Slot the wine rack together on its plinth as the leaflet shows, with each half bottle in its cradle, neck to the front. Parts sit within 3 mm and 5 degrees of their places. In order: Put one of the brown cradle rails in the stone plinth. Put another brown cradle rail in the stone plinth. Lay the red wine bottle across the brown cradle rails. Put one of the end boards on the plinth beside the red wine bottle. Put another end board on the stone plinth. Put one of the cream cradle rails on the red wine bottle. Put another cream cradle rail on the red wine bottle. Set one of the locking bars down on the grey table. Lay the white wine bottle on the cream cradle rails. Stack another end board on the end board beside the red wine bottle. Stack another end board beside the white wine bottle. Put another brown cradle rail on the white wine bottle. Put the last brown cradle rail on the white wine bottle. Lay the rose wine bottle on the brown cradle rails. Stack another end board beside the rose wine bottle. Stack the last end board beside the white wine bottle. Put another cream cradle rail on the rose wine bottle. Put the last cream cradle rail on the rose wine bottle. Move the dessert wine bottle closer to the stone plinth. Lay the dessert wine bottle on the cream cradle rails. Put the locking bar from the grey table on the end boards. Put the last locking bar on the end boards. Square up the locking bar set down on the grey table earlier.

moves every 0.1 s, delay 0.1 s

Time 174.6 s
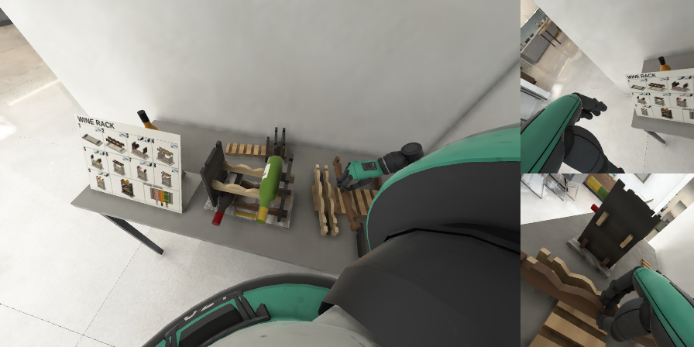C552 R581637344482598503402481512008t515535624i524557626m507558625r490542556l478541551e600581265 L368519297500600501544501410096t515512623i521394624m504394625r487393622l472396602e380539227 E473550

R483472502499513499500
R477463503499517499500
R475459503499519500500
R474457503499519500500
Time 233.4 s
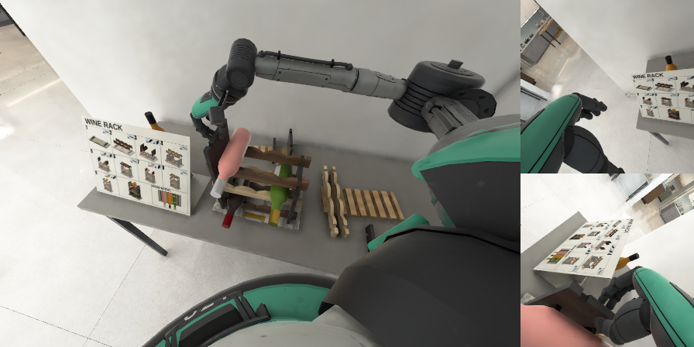C552 R471580349507598518403502526019t515530625i524564626m506564625r490542558l478541553e575538324 L368519297500600501544501410096t515512623i521394624m504394625r487393622l472396602e380539227 E473550

hold
R500492500r500500503l500500503
R501478502r500500502l500500502
R505470512t500502500i500498500m500499501r500500502
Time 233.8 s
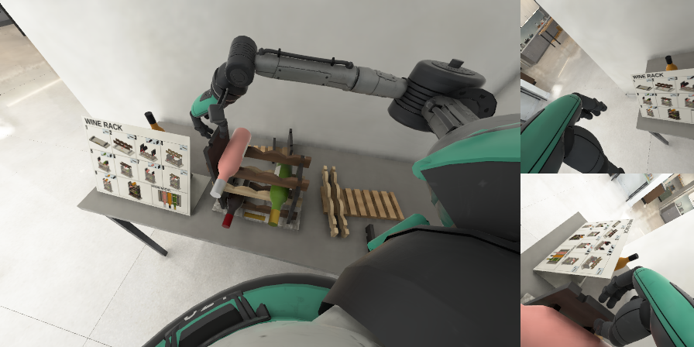C552 R471578349507598518403502526023t515528625i524566626m507565625r490541563l478540558e575538324 L368519297500600501544501410096t515512623i521394624m504394625r487393622l472396602e380539227 E473550

R511473528501499500500
R516481540501498500500m500499500r500500502l501500501
R520486546501498500500
R524495546501497501500e506496498
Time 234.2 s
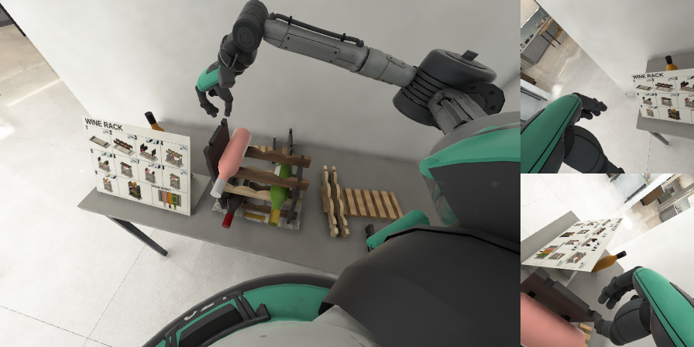C552 R476568362506598520403501524019t515530625i524564626m506564626r490541566l479539559e575534324 L368519297500600501544501410096t515512623i521394624m504394625r487393622l472396602e380539227 E473550

R528505543501497501500
R531517537
R533527529501498500500
R534534523501497500500
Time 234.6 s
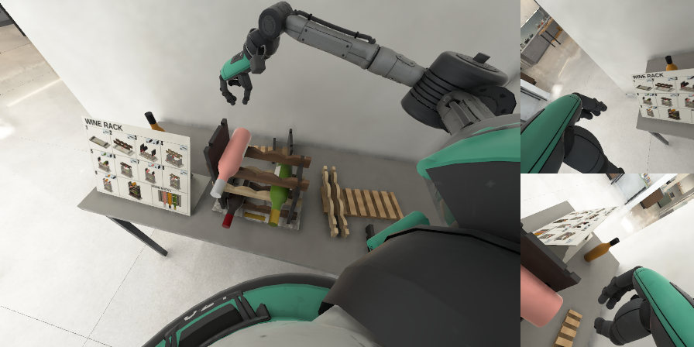C552 R487572379505598521402501521019t515530625i524564626m506564625r490541566l479539560e579535323 L368519297500600501544501410096t515512623i521394624m504394625r487393622l472396602e380539227 E473550

R534537520501497500500
R534537520501498501500
R533537519501498501500
R534537519501498500500
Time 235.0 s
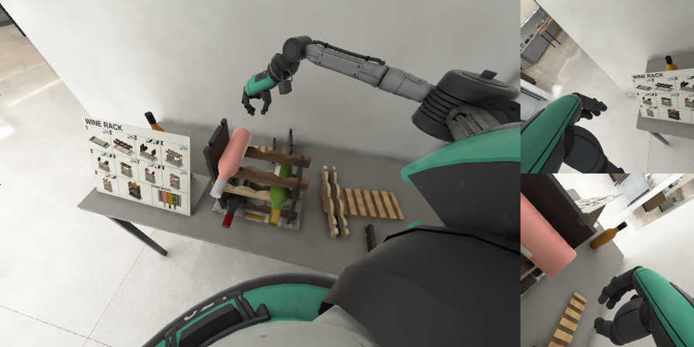C552 R502587388504597522402500517019t515530625i524564626m506564625r490541566l479539560e585539319 L368519297500600501544501410096t515512623i521394624m504394625r487393622l472396602e380539227 E473550

R533537519501498500500
R533537519501498500500e502508497
R533537519501497500500e499509498
R534537519501497500500e496512499
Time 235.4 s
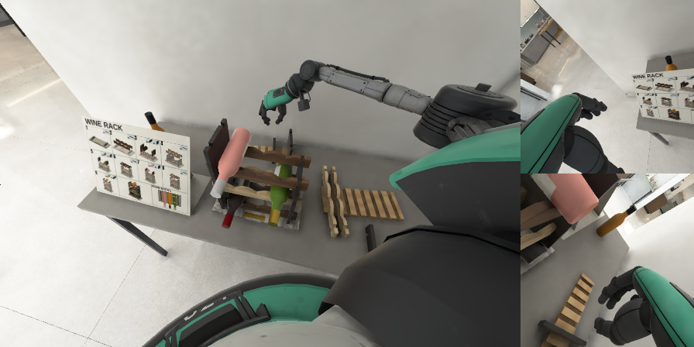C552 R515603396503597524401500514019t515530625i524564626m506564625r490541566l479539560e587544317 L368519297500600501544501410096t515512623i521394624m504394625r487393622l472396602e380539227 E473550

R533537519501498501500e492515500
R532537518501498501500e488516502
R532536518502498500500e483517504
R528532516501498500500e478515505
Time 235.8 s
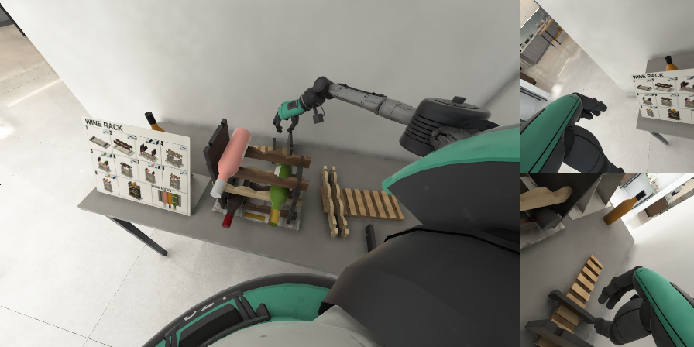C552 R529619404501597525401499511019t515530625i524564626m506564625r490541566l479539560e583549317 L368519297500600501544501410096t515512623i521394624m504394625r487393622l472396602e380539227 E473550

R522524513501498500500
R514515508
hold
R501501501
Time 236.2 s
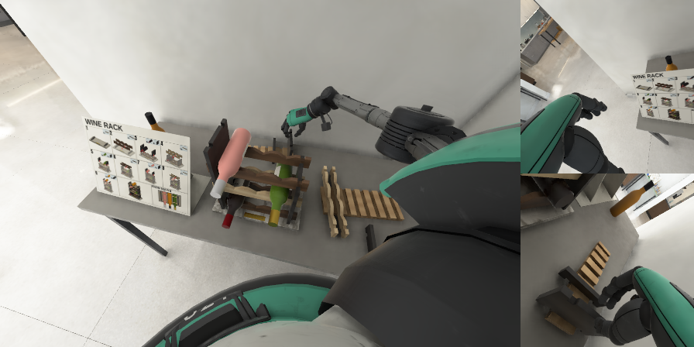C552 R538628408501597525400498509019t515530625i524564626m506564625r490541566l479539560e575555320 L368519297500600501544501410096t515512623i521394624m504394625r487393622l472396602e380539227 E473550

hold
hold
R500505501
R501511502
R500515501
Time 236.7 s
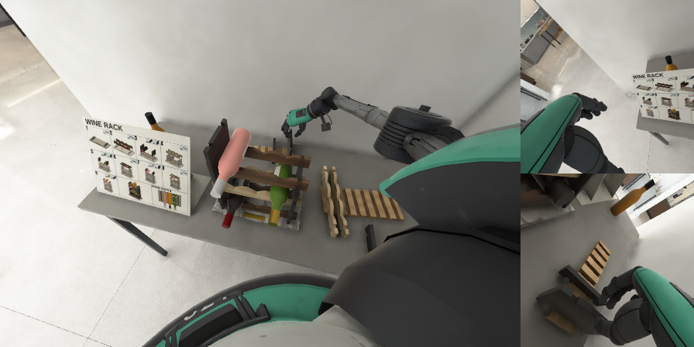C552 R538629409501597526400499509019t515530625i524564626m506564625r490541566l479539560e573555320 L368519297500600501544501410096t515512623i521394624m504394625r487393622l472396602e380540227 E473550

R500516500
R500514500
R500510500
R500505500
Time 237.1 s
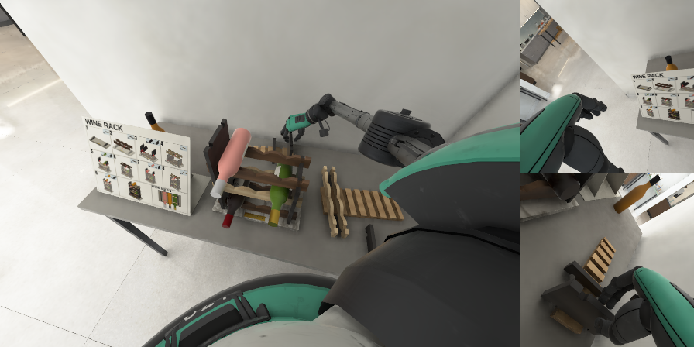C552 R538635409501597526400499509019t515530625i524564626m506564625r490541566l479539560e567558321 L368519297500600501544501410096t515512623i521394624m504394625r487393622l472396602e380539227 E473550

R500502500500500499500
R500501500
hold
hold
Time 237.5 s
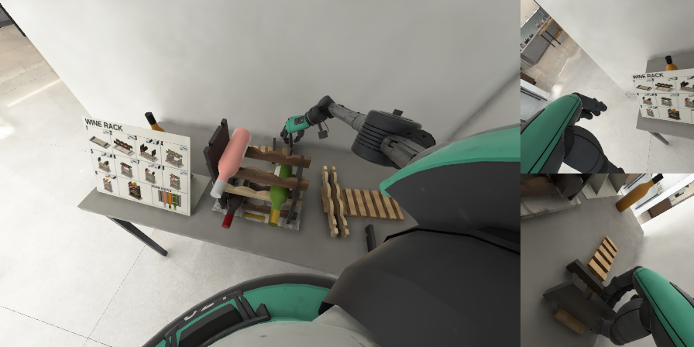C552 R538637409502597526400500509019t515530625i524564626m506564625r490541566l479539560e564558322 L368519297500600501544501410096t515512623i521394624m504394625r487393622l472396602e380539227 E473550

Rt500503500i500495500m500497500
Rt500505500i500493500m500495500
Rt500506500i500493500m500495500
Rt500505500i499493500m500495500
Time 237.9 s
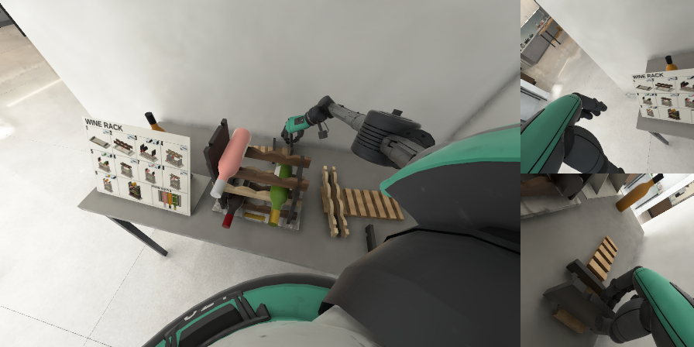C552 R538637409502597526400500509011t515533625i524559626m506560625r490541566l479539560e564558322 L368519297500600501544501410096t515512623i521394624m504394625r487393622l472396602e380539227 E473550

R500499500t500500499i499498499m500495500
R500495500
R501490500t500509498i499494498m500499499r500500499
R501483500t501514497i499493499m499498498r500500497l500500498
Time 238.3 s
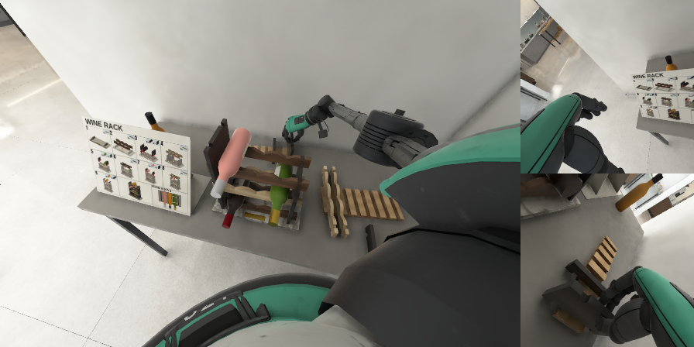C552 R538636409502597526400500509010t515532625i524557626m507556626r490541566l479539560e565558321 L368519297500600501544501410096t515512623i521394624m504394625r487393622l472396602e380540227 E473550

R500477500t501517496i499492498m499496497
R500470499t501515495i498491497m499494497r500500497l501500497
R500464499t501513496r500500497
R500461499r500500497l501501498
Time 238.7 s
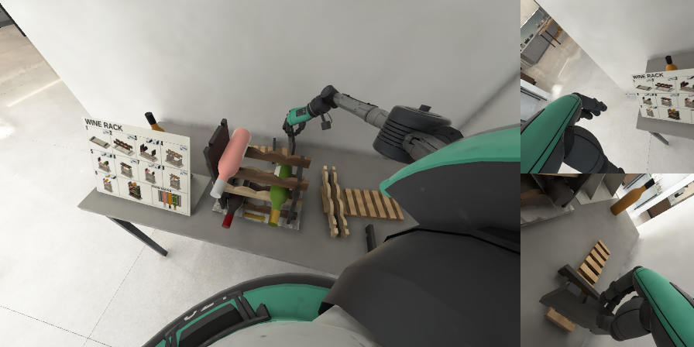C552 R538626409502597526400500509007t515535625i524556627m506558626r490541563l479539557e574555320 L368519297500600501544501410096t515512623i521394624m504394625r487393622l472396602e380539227 E473550

R500462500r500500497l500500498e516482499
R501468500
R500475500r500501497l500500498
R499487499
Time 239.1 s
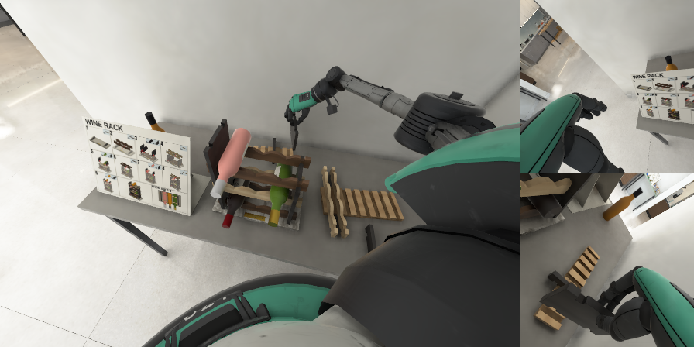C552 R538611409502597526400500509007t515535625i524556627m506558626r490540560l479540554e581548319 L368519297500600501544501410096t515512623i521394624m504394625r487393622l472396602e380540227 E473550

R500495500r500501497l500501498
hold
hold
R495493491r500501499l500501499
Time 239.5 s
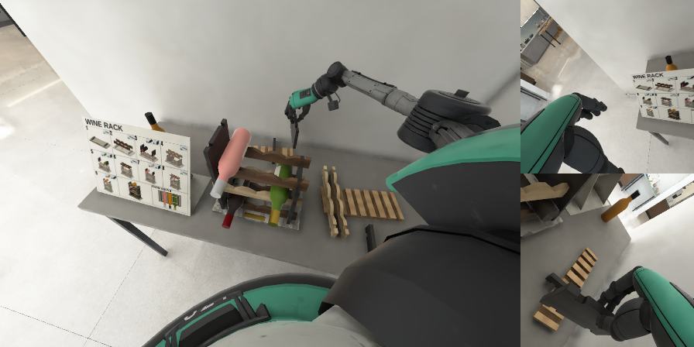C552 R538609409502597526400499509007t515535625i524556627m506558626r490541557l478541552e582547319 L368519297500600501544501410096t515512623i521394624m504394625r487393622l472396602e380540227 E473550

R489486482
R486482475499501501500
R485481474
R487484477
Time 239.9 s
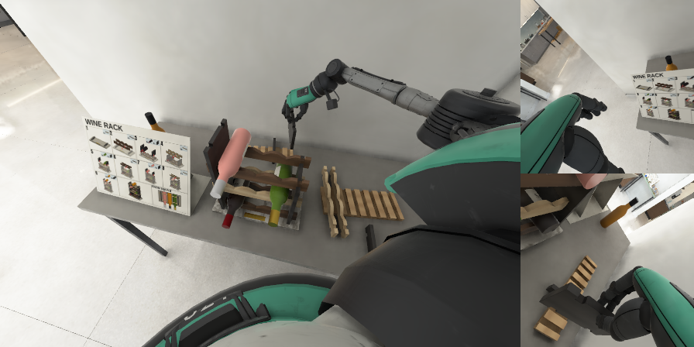C552 R533604402501597525400499510007t515535625i524556627m506558626r490542556l478542551e589545316 L368519297500600501544501410096t515512623i521394624m504394625r487393622l472396602e380540227 E473550

R489488484
R494494491
hold
hold
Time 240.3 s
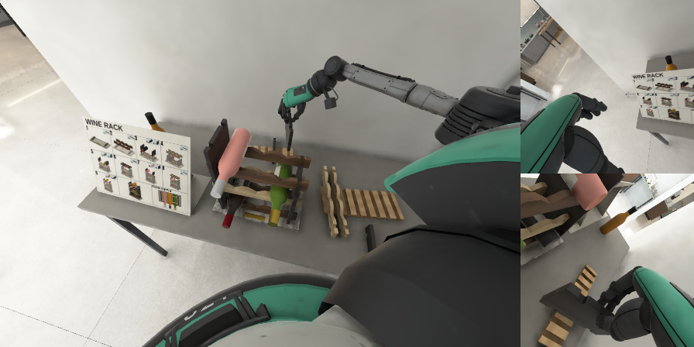C552 R530600396501597525400498510007t515535625i524556627m506558626r490542556l478542551e594542312 L368519297500600501544501410096t515512623i521394624m504394625r487393622l472396602e380540227 E473550

hold
B499500499
R500499500 B492501489
B480504472
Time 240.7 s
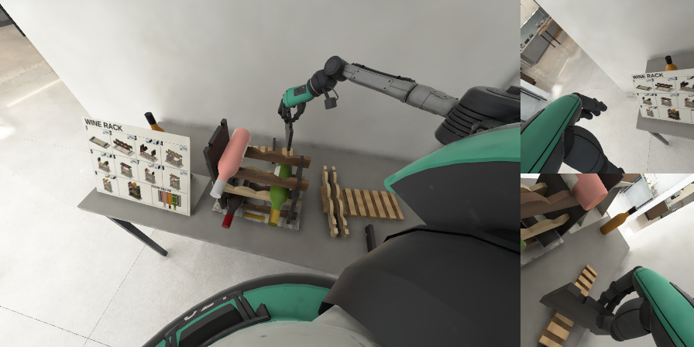C552 R530600396501597525400498510007t515535625i524556627m506558626r490542556l478542551e594542313 L368519297500600501544500410096t515512623i521394624m504394625r487393622l472396602e380540226 E473550

B468506456
B462507448
B464507451
B473505464
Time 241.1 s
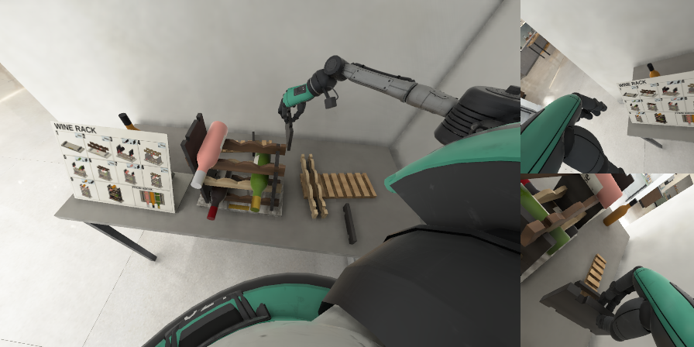C552 R530600396501597525400498510007t515535625i524556627m506558626r490542556l478542551e591542317 L368519297500600501544501410096t515512623i521394624m504394625r487393622l472396602e379540227 E473550

B487502482
hold
hold
hold
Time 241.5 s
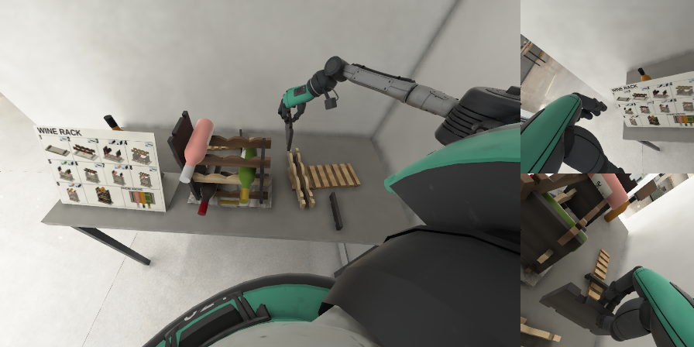C552 R530600396501597525400498510007t515535625i524556627m506558626r490542556l478542551e594542312 L368519297500600501544501410096t515512623i521394624m504394625r487393622l472396602e380540227 E473550

R502497497500500500500
R503496495
hold
hold
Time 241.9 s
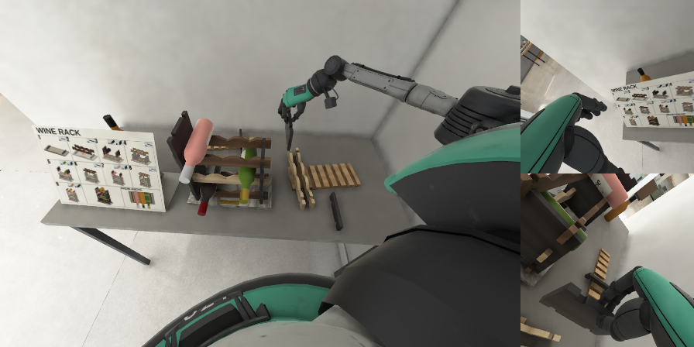C551 R529599396501597525400498510007t515535625i524556627m506558626r490542556l478542551e593542313 L368518297500600501544501410096t515512623i521394624m504394625r487393622l472396602e379540228 E473550

hold
hold
hold
R496484490
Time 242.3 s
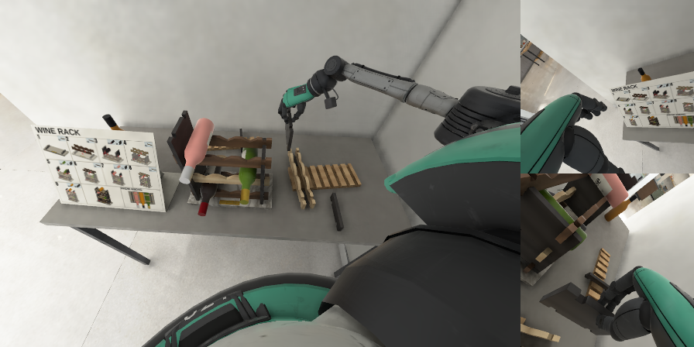C552 R530600396501597524400499510007t515535625i524556627m506558626r490542556l478542551e594542312 L368519297500600501544500410096t515512623i521394624m504394625r487393622l472396602e380540226 E473550

R490470482
R486459477500501501500
R484456475499501501500
R483456472498501501500
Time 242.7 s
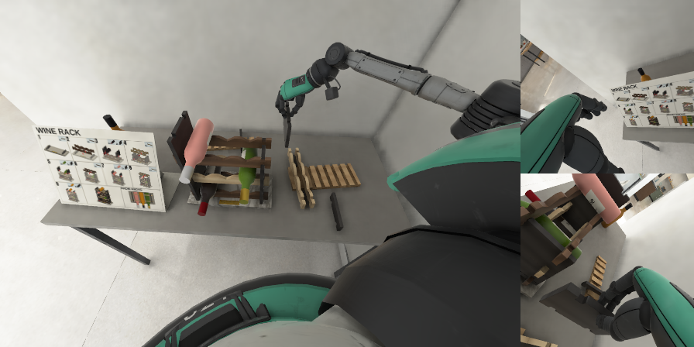C552 R525587389500597525401497510007t515535625i524556627m506558626r490542556l478542551e597539310 L368519297500600501544501410096t515512623i521394624m504394625r487393622l472396602e380540227 E473550

R482459469
R479466464499501501500
R476475459499501501500
R474489456
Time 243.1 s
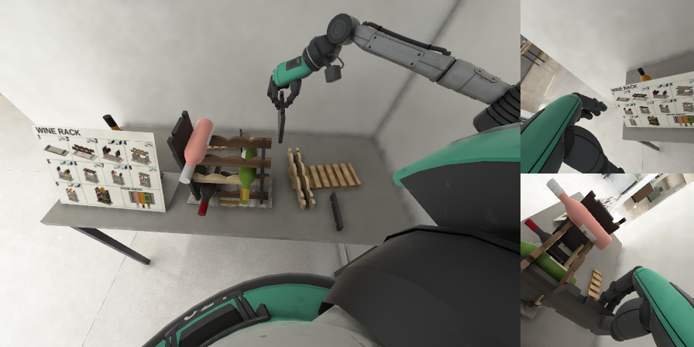C552 R517572375499597523401496512007t515535625i524556627m506558626r490542556l478542551e601534307 L368519297500600501544501410096t515512623i521394624m504394625r487393622l472396602e380540227 E473550

R473499456499500501500
R477506463
R483507473499501501500
R491506485
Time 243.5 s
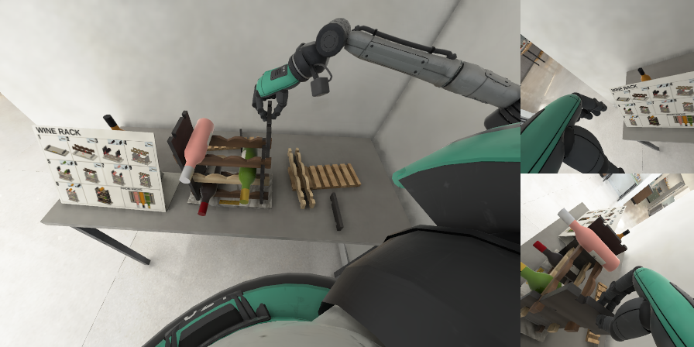C552 R507572358498597522401496512007t515535625i524556627m506558626r490542556l478542551e604533305 L368519297500600501544501410096t515512623i521394624m504394625r487393622l472396602e380540227 E473550

R497502495499500500500
Rt503513496m500493497r499501500
hold
hold
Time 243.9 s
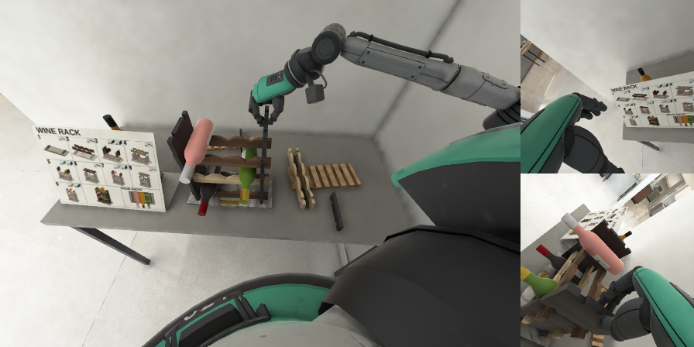C552 R505573356499598521401496513007t515535625i524556627m506558625r490543556l478542551e603534305 L368519297500600501544501410096t515512623i521394624m504394625r487393622l472396602e380540227 E473550

R498500500500500502500
R497501500
R498504500500499502500
R499507500
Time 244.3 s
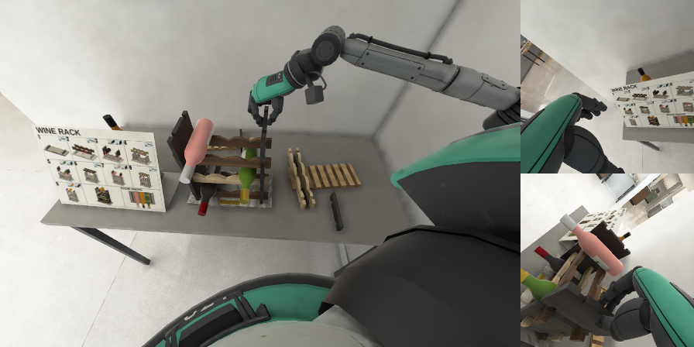C552 R504573356497598521401494512007t515535625i524556627m506557625r489543556l478542551e603534305 L368519297500600501544501410096t515512623i521394624m504394625r487393622l472396602e380540227 E473550

R500510500501500500500
R500511500
R500509499
R500508499
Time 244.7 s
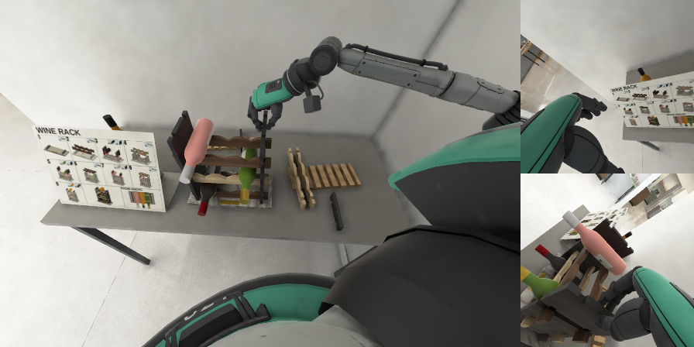C552 R504577356496597522401493512007t515535625i524556627m506557625r489543556l478542551e604535305 L368519297500600501544501410096t515512623i521394624m504394625r487393622l472396602e380540227 E473550

R501506499
R501506499
hold
hold
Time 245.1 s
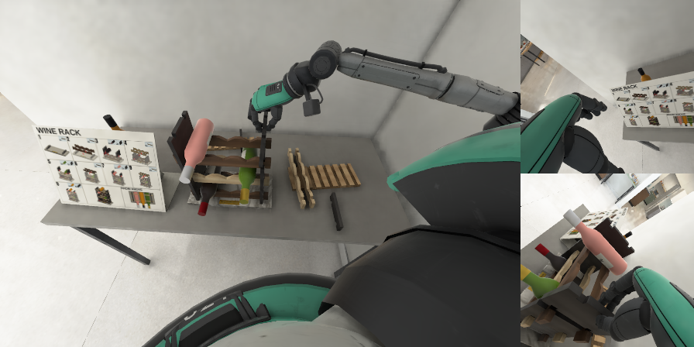C552 R504578356496597523401493512007t515534625i524556626m506557625r489543556l478542551e604535305 L368519297500600501544501410096t515512623i521394624m504394625r487393622l472396602e380540227 E473550

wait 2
R500499500
R500494500499500499500
R499490499499499497500
R499489499500498494500
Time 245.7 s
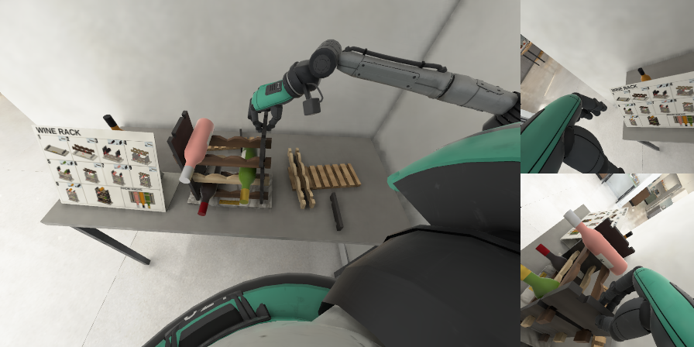C552 R504578356496598522401494512007t515534625i524556626m506557625r489543556l478542551e604535305 L368519297500600501544501410096t515512623i521394624m504394625r487393622l472396602e380540227 E473550

R499492499
R500496500500499498500e499496502
R500499500
hold
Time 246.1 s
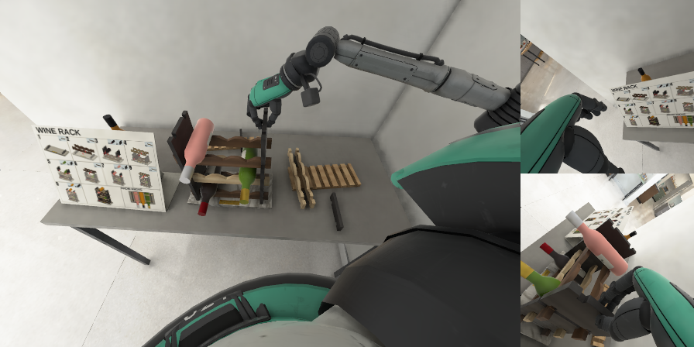C552 R504575355501598522400499510007t515534625i524556626m506557625r489543556l478542551e602534307 L368519297500600501544501410096t515512623i521394624m504394625r487393622l472396602e380540227 E473550

hold
hold
hold
R500499499t501514495m500495497
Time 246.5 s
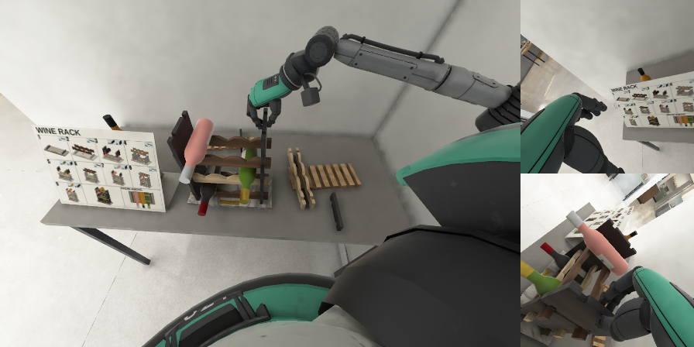C552 R504575355501598522400499510007t515534625i524556626m506557625r489543556l478542551e602534307 L368519297500600501544501410096t515512623i521394624m504394625r487393622l472396602e380540227 E473550

hold
hold
hold
R500498500500501502500
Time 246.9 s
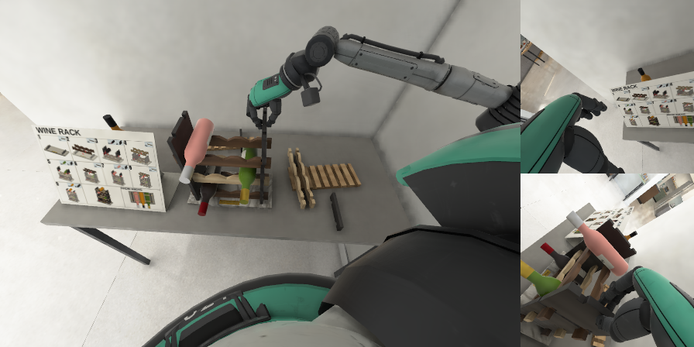C552 R504575355501598522400499510007t515534625i524556626m507557625r489543556l478542551e602534307 L368519297500600501544501410096t515512623i521394624m504394625r487393622l472396602e380540227 E473550

R501497501500502504500
R501501501
R501506500
R500510499
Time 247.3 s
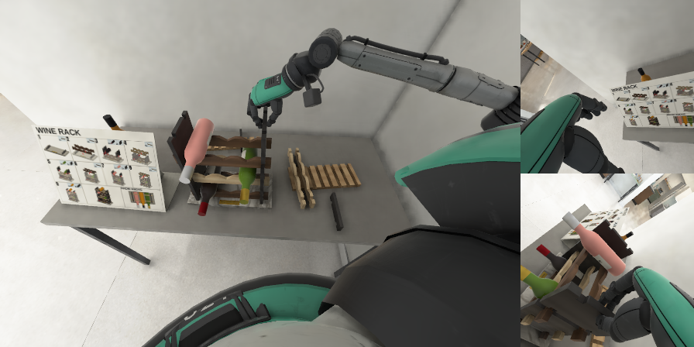C552 R504575356498598522401496511007t515534625i524556626m507557625r489543556l478542551e603534306 L368519297500600501544501410096t515512623i521394624m504394625r487393622l472396602e380540227 E473550

R500510500
R500509499
R500508499
R500506499
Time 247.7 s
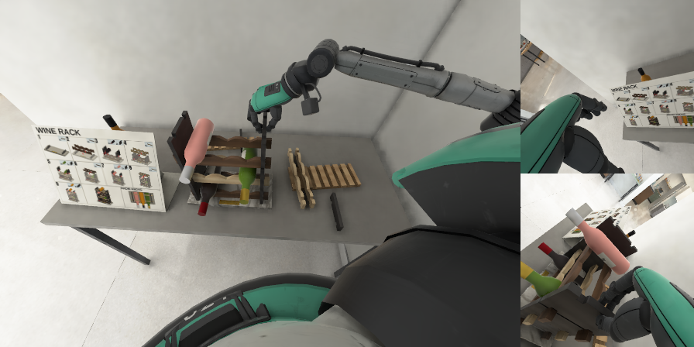C552 R504579355498598522401496511007t515534625i524556626m507557625r489543556l478542551e603534305 L368519297500600501544501410096t515512623i521394624m504394625r487393622l472396602e380540227 E473550

R500503499
R500501500
hold
hold
hold
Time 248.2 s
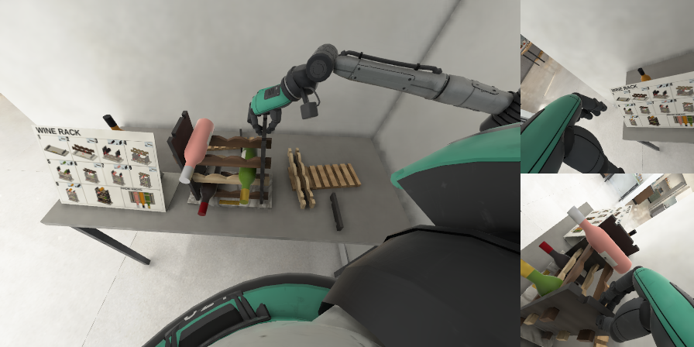C552 R504581356498598522401496511007t515534625i524556626m507557625r489543556l478542551e603535305 L368519297500600501544501410096t515512623i521394624m504394625r487393622l472396602e380540227 E473550

Rt501507498i499496499m500497499
Rt501500500i500499500m500499500
Rt500499500i500501500m500501500
Rt500499500i500502500m500502500
Rt500499500i500503500m500503500
Rt500498500i500503500m500503500
Rt500494500i500509499m500506500r500498503l500499501
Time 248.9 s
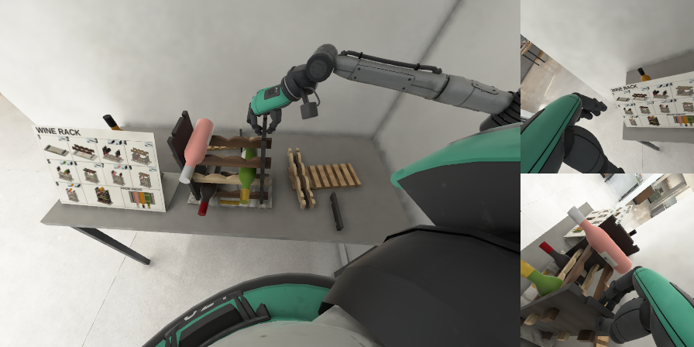C552 R504581355498598521401496511012t514532625i524558627m507559625r489543556l478542551e603535305 L368519297500600501544501410096t515512623i521394624m504394625r487393622l472396602e380540227 E473550

Rt500496500i500507499r501497504l501498505
Rt501499499r500498507l500499504
Rl500499502
R501491500i500499500r500500504l500500502
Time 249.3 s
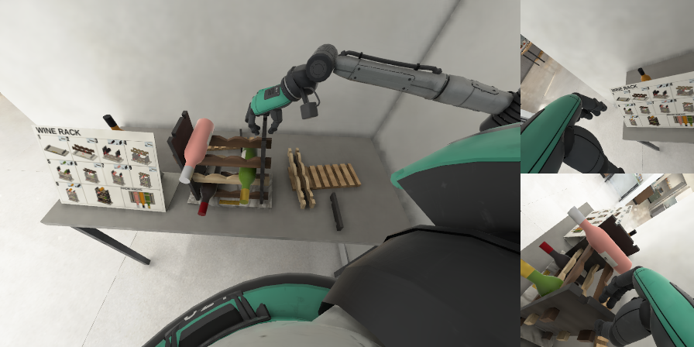C552 R504581355498598522401496511023t515528625i524566626m507565625r490540561l478540555e603535305 L368519297500600501544501410096t515512623i521394624m504394625r487393622l472396602e380540227 E473550

R501477502i500499500
R505466510t500502500i500498500m500499500r500500502l501500504
R512464523498498501500t500506499i499497499m499497499r500501500l501500501
R519468535497497502500t500499500i500498499m499500500r500500501l501499502
